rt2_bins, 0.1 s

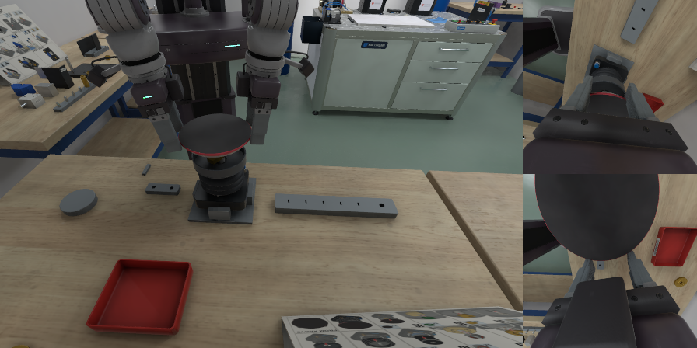R 403 -111 217, 2 12 -99, 99 -13 0, 61. L 423 54 215, -2 -13 -99, 99 -13 0, 61. Base. Camera 851 -70 499, -69 23 -68, 30 95 2

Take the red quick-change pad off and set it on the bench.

0 136 133 130 128 128 128 91 136 134 130 128 128 128 91 128 128 128
